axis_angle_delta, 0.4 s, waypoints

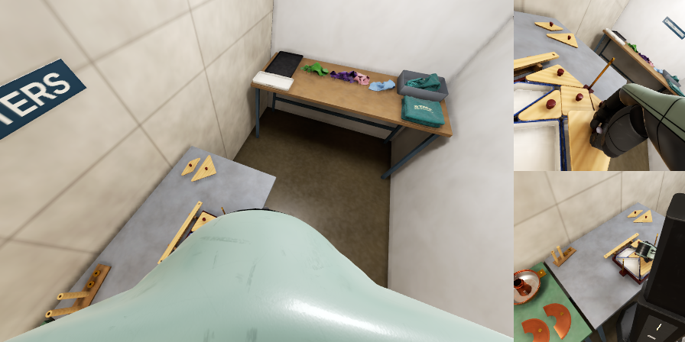R 223 168 918, 1 -1 -100, 94 -33 1, 6, tips 19 42 148, 31 67 150, 7 69 149, -13 52 67. Base. Camera 99 -1 1808, 54 -1 -84, -1 -100 0

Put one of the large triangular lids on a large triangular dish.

position: 0.0 0.1 -1.2; rotation: 0.40 0.52 0.75 0.2; gripper: 0.0; thumb: 0.2 1.8 -0.6; index: -0.2 -1.0 -0.4; middle: 0.0 -0.8 -0.3; ring: 0.0 0.0 0.0
base: 0.0 0.0 0.0
